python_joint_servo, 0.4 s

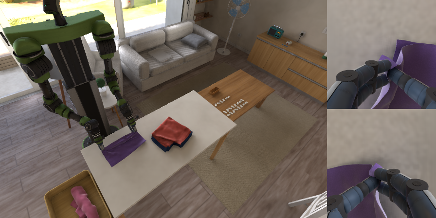R joints -27 -17 103 -27 -51 -137, 392 -105 843, 4 -1 -100, -100 8 -4, 0, tips 0 -12 145, 12 -1 146, -12 0 146. L joints -10 -21 105 -16 -44 -157, 392 192 843, 4 1 -100, 99 10 5, 0, tips 0 17 143, 12 5 144, -12 4 144. Torso joints 756. Base. Camera 1217 -205 2140, -49 45 -75, 62 78 5
right.servo_j([-0.478, -0.303, 1.790, -0.477, -0.886, -2.398])
right.gripper.move(0.000)
right.move_thumb(0.000, -0.012, 0.145)
right.move_index(0.012, -0.001, 0.146)
right.move_middle(-0.012, 0.000, 0.146)
left.servo_j([-0.174, -0.370, 1.841, -0.276, -0.767, -2.745])
left.gripper.move(0.000)
left.move_thumb(0.000, 0.017, 0.143)
left.move_index(0.012, 0.005, 0.144)
left.move_middle(-0.012, 0.004, 0.144)
torso.move(0.756)
base.move(0.000, 0.000, 0.000)

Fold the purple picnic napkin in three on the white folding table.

right.servo_j([-0.501, -0.330, 1.755, -0.493, -0.855, -2.346])
right.move_thumb(0.000, 0.003, 0.138)
right.move_index(0.012, -0.012, 0.140)
right.move_middle(-0.012, -0.012, 0.140)
left.servo_j([-0.181, -0.390, 1.801, -0.275, -0.729, -2.730])
left.move_thumb(0.000, 0.008, 0.140)
left.move_index(0.012, 0.011, 0.141)
left.move_middle(-0.012, 0.011, 0.140)
